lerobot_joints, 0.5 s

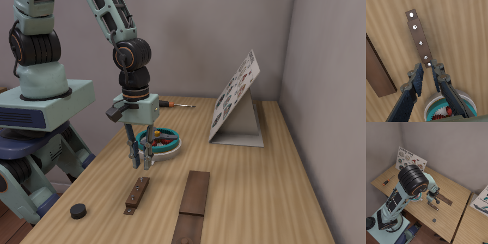R joints 32 27 13 128 -12 26 -97, 376 -129 77, 0 1 -100, -100 5 0, 20. Torso joints 355. Base. Camera 600 -701 466, -17 89 -42, 98 19 -1
{"j1.pos": 31.9, "j2.pos": 26.7, "j3.pos": 12.6, "j4.pos": 128.5, "j5.pos": -12.2, "j6.pos": 26.2, "j7.pos": -96.6, "grip.pos": 14, "t1.pos": 355.0, "forward.pos": 0.0, "left.pos": 0.0, "turn_left.pos": 0.0}

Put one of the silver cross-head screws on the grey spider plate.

{"j1.pos": 32.6, "j2.pos": 29.4, "j3.pos": 12.0, "j4.pos": 128.2, "j5.pos": -14.6, "j6.pos": 23.5, "j7.pos": -99.1, "grip.pos": 14, "t1.pos": 355.0, "forward.pos": -0.1, "left.pos": 0.1, "turn_left.pos": 0.0}
